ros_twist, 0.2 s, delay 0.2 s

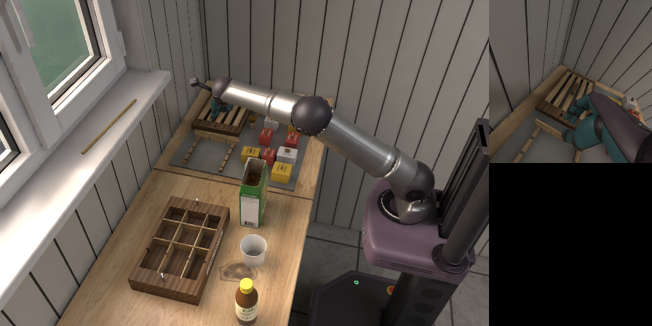R 719 -247 141, 31 1 -95, 3 -100 0, 16, tips 15 31 124, 23 62 126, 6 62 125, -10 40 66, -21 39 60. Base. Camera 284 886 1052, 20 -70 -69, -96 -27 -1

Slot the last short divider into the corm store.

twist: {linear: {x: -0.003, y: -0.002, z: -0.055}, angular: {x: 0.00, y: 0.00, z: 0.00}}
gripper: {position: 0.016}
thumb: {thumb_x: 0.000, thumb_y: 0.000, thumb_z: 0.000}
index: {index_x: 0.000, index_y: 0.000, index_z: 0.000}
middle: {middle_x: 0.000, middle_y: 0.000, middle_z: 0.000}
ring: {ring_x: 0.000, ring_y: 0.000, ring_z: 0.000}
little: {little_x: 0.000, little_y: 0.000, little_z: 0.000}
cmd_vel: {linear: {x: 0.000, y: 0.000}, angular: {z: 0.00}}
